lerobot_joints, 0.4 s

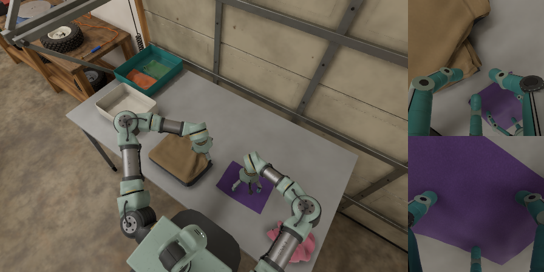R joints 98 10 -107 86 -107 90 134, 511 0 842, 0 -1 -100, -5 100 -1, 125, tips 0 -70 147, 61 35 147, -61 35 147. L joints 122 47 -117 115 -108 88 38, 487 241 961, 21 0 -98, 98 0 21, 44, tips 0 30 147, 26 -15 147, -26 -15 146. Torso joints 278. Base. Camera 17 -99 1959, 45 33 -83, 59 -81 0
{"right_j1.pos": 98.4, "right_j2.pos": 9.7, "right_j3.pos": -107.2, "right_j4.pos": 85.9, "right_j5.pos": -107.0, "right_j6.pos": 89.8, "right_j7.pos": 134.3, "right_grip.pos": 88, "right_thumb_x.pos": 0.0, "right_thumb_y.pos": -70.3, "right_thumb_z.pos": 146.9, "right_index_x.pos": 61.4, "right_index_y.pos": 35.1, "right_index_z.pos": 146.7, "right_middle_x.pos": -61.4, "right_middle_y.pos": 35.3, "right_middle_z.pos": 147.0, "left_j1.pos": 122.3, "left_j2.pos": 47.4, "left_j3.pos": -116.6, "left_j4.pos": 115.0, "left_j5.pos": -108.2, "left_j6.pos": 88.0, "left_j7.pos": 37.9, "left_grip.pos": 31, "left_thumb_x.pos": 0.0, "left_thumb_y.pos": 30.2, "left_thumb_z.pos": 146.7, "left_index_x.pos": 25.9, "left_index_y.pos": -15.3, "left_index_z.pos": 146.9, "left_middle_x.pos": -26.4, "left_middle_y.pos": -15.2, "left_middle_z.pos": 146.4, "t1.pos": 278.4, "forward.pos": 0.0, "left.pos": 0.0, "turn_left.pos": 0.0}

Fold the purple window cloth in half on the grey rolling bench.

{"right_j1.pos": 98.4, "right_j2.pos": 9.8, "right_j3.pos": -107.2, "right_j4.pos": 85.8, "right_j5.pos": -107.0, "right_j6.pos": 89.8, "right_j7.pos": 134.1, "right_grip.pos": 88, "right_thumb_x.pos": 0.0, "right_thumb_y.pos": -70.3, "right_thumb_z.pos": 146.8, "right_index_x.pos": 61.8, "right_index_y.pos": 35.2, "right_index_z.pos": 146.7, "right_middle_x.pos": -61.7, "right_middle_y.pos": 35.4, "right_middle_z.pos": 146.9, "left_j1.pos": 122.3, "left_j2.pos": 47.3, "left_j3.pos": -116.5, "left_j4.pos": 114.9, "left_j5.pos": -108.2, "left_j6.pos": 88.0, "left_j7.pos": 37.8, "left_grip.pos": 31, "left_thumb_x.pos": 0.0, "left_thumb_y.pos": 30.8, "left_thumb_z.pos": 146.6, "left_index_x.pos": 26.1, "left_index_y.pos": -15.9, "left_index_z.pos": 146.6, "left_middle_x.pos": -26.6, "left_middle_y.pos": -15.2, "left_middle_z.pos": 146.3, "t1.pos": 278.4, "forward.pos": 0.2, "left.pos": 0.0, "turn_left.pos": 0.0}
